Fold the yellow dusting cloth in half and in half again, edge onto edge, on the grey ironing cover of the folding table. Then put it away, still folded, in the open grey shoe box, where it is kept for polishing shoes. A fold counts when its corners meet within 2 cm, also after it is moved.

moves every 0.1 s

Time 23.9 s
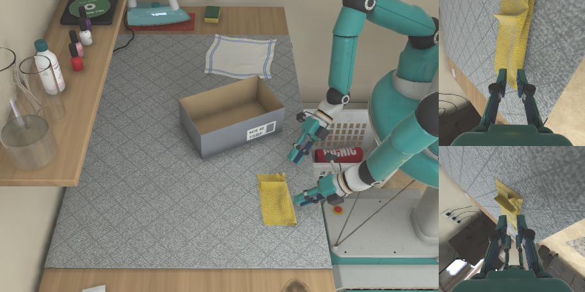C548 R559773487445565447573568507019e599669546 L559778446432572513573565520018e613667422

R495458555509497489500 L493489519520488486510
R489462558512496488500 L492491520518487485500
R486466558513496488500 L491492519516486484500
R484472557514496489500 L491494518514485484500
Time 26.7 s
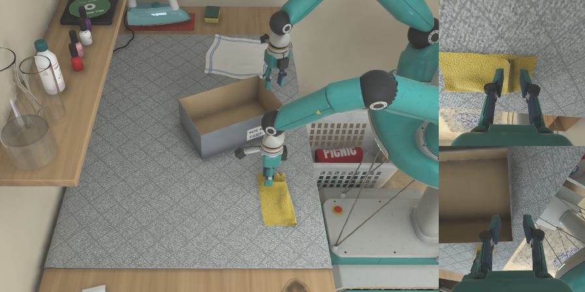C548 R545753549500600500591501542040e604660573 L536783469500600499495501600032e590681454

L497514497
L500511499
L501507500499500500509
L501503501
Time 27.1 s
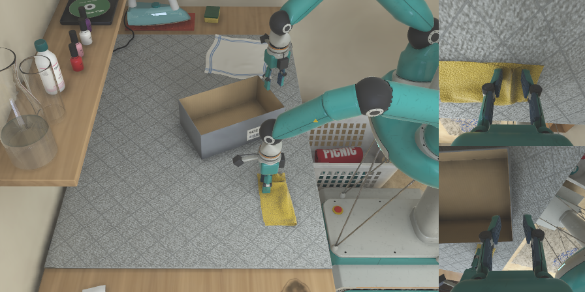C548 R545753549500600500591501542040e604660573 L535788468500600500495500600037e589684454

L501500503500500500514
R500499500 L500501503
L500501503500500500514
L500500503
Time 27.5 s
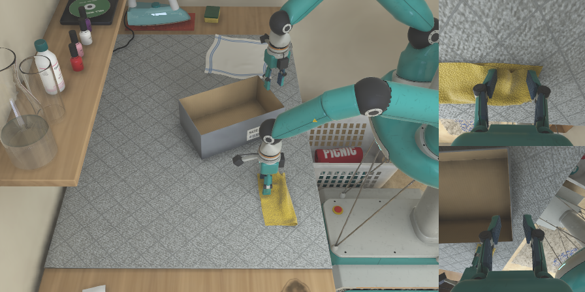C548 R545753549500600500591501542040e604660573 L535789470500600500495500600056e589685454

L500501503
hold
L501500501
hold
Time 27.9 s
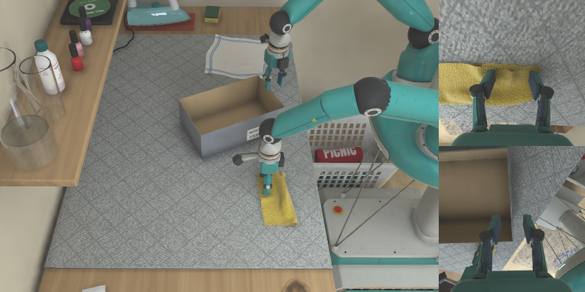C548 R545753549500600500591501542040e604660573 L535789470500600500495500600060e588685455

hold
hold
L501494501
L502488502500500500490
L505480506499500500490
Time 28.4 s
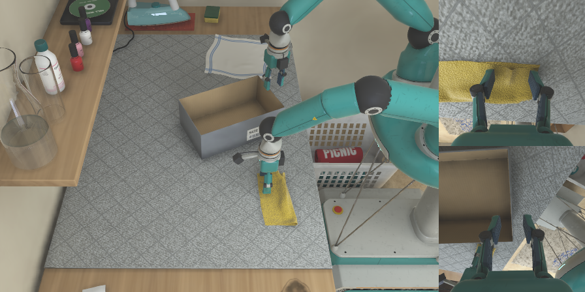C548 R545753549500600500591500542040e604660573 L535788471500600500495500600060e589684455

L511477512497500500471
L515480518496500500500
L517487519496500500486
L513493514497500500500
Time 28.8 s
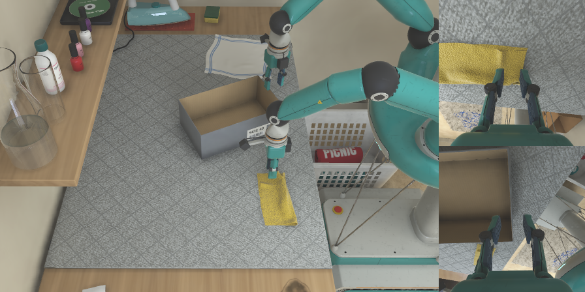C548 R545753549500600500591501542040e604660573 L540780477500600495495505600028e592676459

L508497508498500500500
L504498503
L502499501
hold
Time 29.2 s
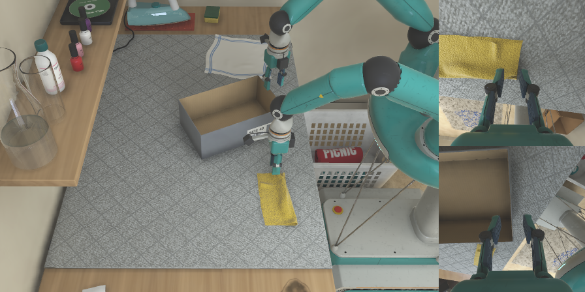C548 R545753549500600500591500542040e604660573 L542779479500600493495507600028e593674461

hold
L500511500
L499523500
L499524499
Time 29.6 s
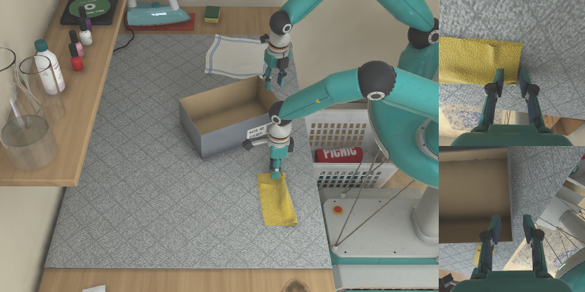C548 R545753549500600500591501542040e604660573 L542786479500600493495507600028e591678461

L499516499500500500491
L501508498
L502503496500500500483
L502503494
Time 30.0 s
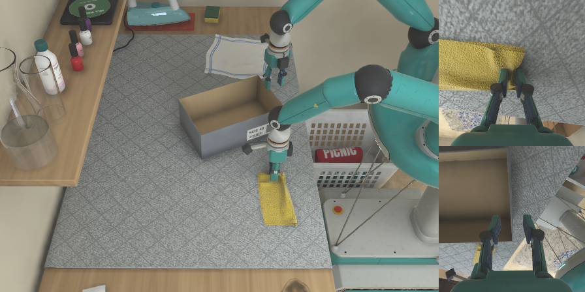C548 R545753550499600500591501542040e604660573 L542788478500600493495507600011e590681461

L501503493500500500493
L501503494500501500495
L501503494
hold
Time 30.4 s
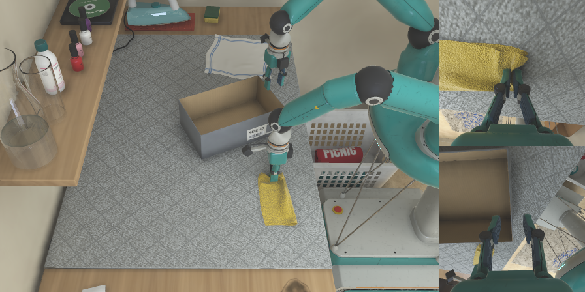C548 R545753550500600500591501542040e604660573 L542789477500600494496506600005e590681459

hold
hold
L502496497499500500490
L502489495500500500500
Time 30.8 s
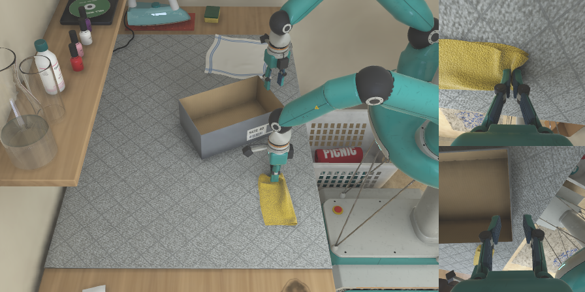C548 R545753549500600500591500542040e604660573 L542788476500600493496507600004e590680459

L501479492504500500500
L502471487508500500500
L502469479512500501500
L502471473515500501500
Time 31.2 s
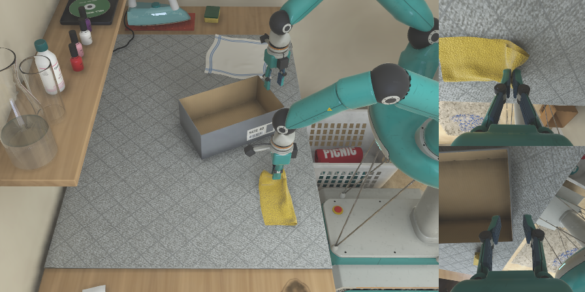C548 R545753549500600500591501542040e604660573 L542777469499600506495494600003e595673452

L503477468518500501500
L503483465519500501500
L503493462519500501500
L502500465518500501500
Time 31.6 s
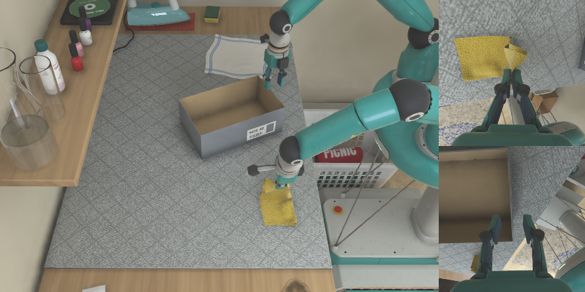C548 R545753549500600500591501542040e604660573 L543771456498596529495470595003e601671436

L502502478511501501500
L501500493504501501500
L501498501
hold
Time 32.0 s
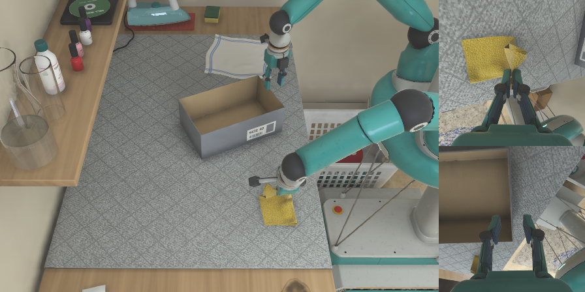C548 R545753550500600500591501542040e604660573 L543772450498592539496461592003e602675431

hold
L499508488508500500500
L498516477515500501500
L498523472519500501500
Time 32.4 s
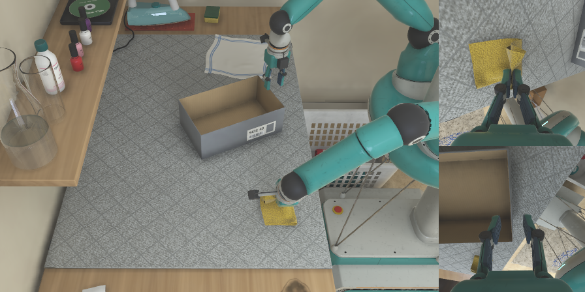C548 R545753549500600500591501542040e604660573 L542777444498586551496449586003e601681426

L498523476517500501500
L500522482514500501500
L501518486510500501517
L502510492505499501500
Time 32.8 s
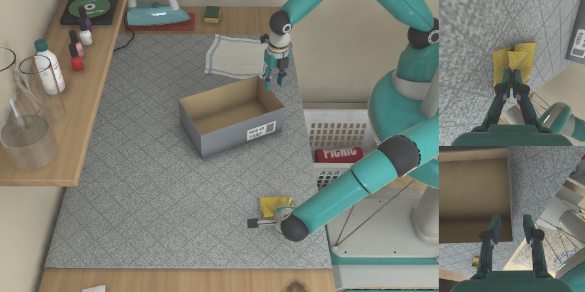C548 R545753549500600500591501542040e604660573 L542785437498575566497434575003e599699419

L501501497
L501497500500500500500
hold
hold
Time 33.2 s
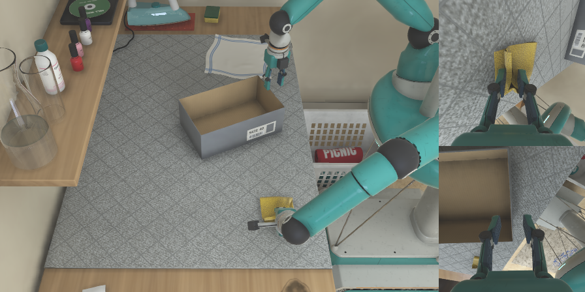C548 R545753549500600500591501542040e604660573 L542786436497574567496433574020e599701418

hold
hold
hold
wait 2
R501506500 L501488492498498500500
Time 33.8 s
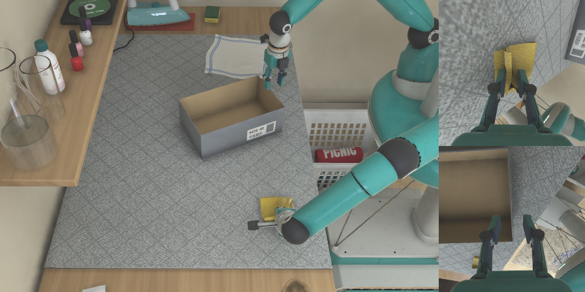C548 R545753549499600500591501542040e604660573 L542785436497574567496433574020e599701418

R500513500 L502479485496494498500
R501519500 L503477486493488492500
R501520500500500500496 L504482494491483486500
R501520500 L504486500489480484500
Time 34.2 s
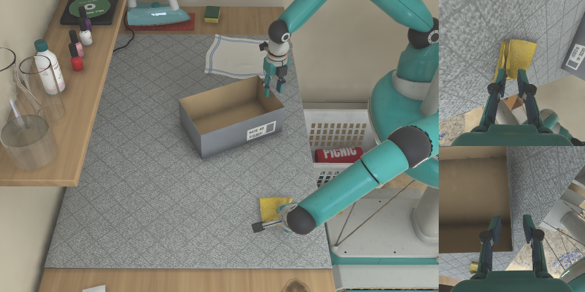C548 R545762549500600500591500542037e601663573 L543777432496582557473444578020e602691418

R500518501500500500481 L504489502489478484511
R501513500 L505491504489477485500
R501508500500500500470 L505492506489477486500
R501504500 L506493508489476487500
